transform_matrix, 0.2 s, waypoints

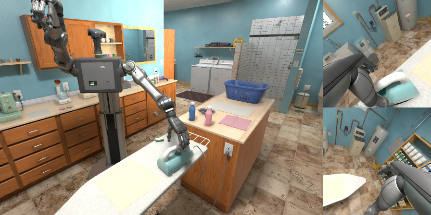R 722 26 1677, 0 0 -100, 100 0 0, 114, tips 18 -13 147, 25 124 148, 5 125 149, -15 125 145, -33 123 122. L 718 572 1041, 3 -4 -100, -82 -57 0, 93, tips 18 0 148, 25 -111 150, 5 -112 149, -15 -113 145, -33 -115 126. Camera 1574 434 1611, -93 6 -36, 7 100 -1
right matrix: 0.000 1.000 -0.002 0.722 1.000 0.000 -0.002 0.026 -0.002 -0.002 -1.000 1.677; gripper: 0.114; thumb: 0.018 -0.013 0.147; index: 0.025 0.124 0.148; middle: 0.005 0.125 0.149; ring: -0.015 0.125 0.145; little: -0.033 0.123 0.122
left matrix: 0.567 -0.824 0.025 0.718 -0.822 -0.567 -0.043 0.572 0.050 0.004 -0.999 1.041; gripper: 0.093; thumb: 0.018 0.000 0.148; index: 0.025 -0.111 0.150; middle: 0.005 -0.112 0.149; ring: -0.015 -0.113 0.145; little: -0.033 -0.115 0.126

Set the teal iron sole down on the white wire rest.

right matrix: 0.000 1.000 -0.001 0.722 1.000 0.000 -0.001 0.026 -0.001 -0.001 -1.000 1.677
left matrix: 0.572 -0.820 0.023 0.719 -0.819 -0.573 -0.038 0.572 0.044 0.003 -0.999 1.018; gripper: 0.076; thumb: 0.018 -0.010 0.148; index: 0.025 -0.101 0.150; middle: 0.005 -0.102 0.149; ring: -0.015 -0.102 0.145; little: -0.033 -0.109 0.129
